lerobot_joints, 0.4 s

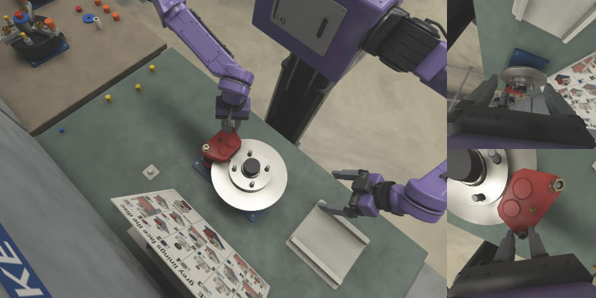R joints 92 20 74 109 -66 -89 -108, 384 7 150, 0 0 -100, 69 -72 0, 29. L joints 123 117 51 123 -44 -88 -45, 354 351 198, 16 -62 -77, 97 25 0, 94. Torso joints 848. Base. Camera 735 281 888, -34 -28 -90, -71 70 5
{"right_j1.pos": 92.4, "right_j2.pos": 19.5, "right_j3.pos": 74.1, "right_j4.pos": 109.0, "right_j5.pos": -66.5, "right_j6.pos": -89.1, "right_j7.pos": -108.0, "right_grip.pos": 31, "left_j1.pos": 122.7, "left_j2.pos": 117.2, "left_j3.pos": 50.8, "left_j4.pos": 122.9, "left_j5.pos": -44.1, "left_j6.pos": -88.0, "left_j7.pos": -44.5, "left_grip.pos": 100, "t1.pos": 847.5, "forward.pos": 0.0, "left.pos": 0.0, "turn_left.pos": 0.0}

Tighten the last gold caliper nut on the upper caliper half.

{"right_j1.pos": 92.5, "right_j2.pos": 19.2, "right_j3.pos": 74.0, "right_j4.pos": 109.0, "right_j5.pos": -66.4, "right_j6.pos": -89.2, "right_j7.pos": -107.8, "right_grip.pos": 15, "left_j1.pos": 122.7, "left_j2.pos": 117.4, "left_j3.pos": 50.9, "left_j4.pos": 122.9, "left_j5.pos": -44.0, "left_j6.pos": -88.2, "left_j7.pos": -44.6, "left_grip.pos": 100, "t1.pos": 847.5, "forward.pos": 0.0, "left.pos": 0.0, "turn_left.pos": 0.0}
